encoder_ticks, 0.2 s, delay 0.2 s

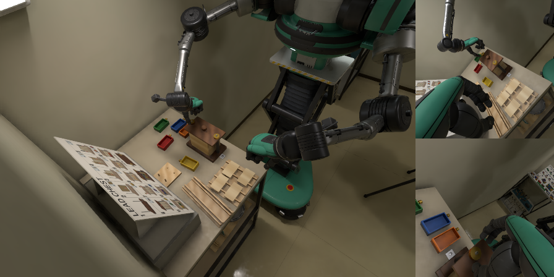R joints 76 37 -98 71 -90 107 10, 438 -278 960, 1 0 -100, -90 -44 -1, 43, tips 15 18 124, 24 77 125, 6 76 125, -10 40 66, -22 39 59. L joints 55 24 -29 73 78 -101 -72, 527 135 1109, 9 -1 -100, 21 98 0, 13, tips 15 -33 124, 24 -61 125, 7 -61 125, -10 -40 66, -21 -39 60. Torso joints 406. Base. Camera 862 297 1672, -41 -48 -78, -67 74 -9
2916,2472,937,2857,1023,3266,2157,43,15,18,124,24,77,125,6,76,125,-10,40,66,-22,39,59,2670,2318,1712,2880,2933,904,1226,13,15,-33,124,24,-61,125,7,-61,125,-10,-40,66,-21,-39,60,406,0,0,2048

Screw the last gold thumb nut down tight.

2933,2479,900,2924,947,3256,2047,39,15,20,124,23,74,125,6,74,126,-10,40,67,-21,39,60,2670,2318,1712,2880,2933,904,1226,13,15,-33,124,24,-61,125,7,-61,125,-10,-40,66,-21,-39,60,406,0,0,2048
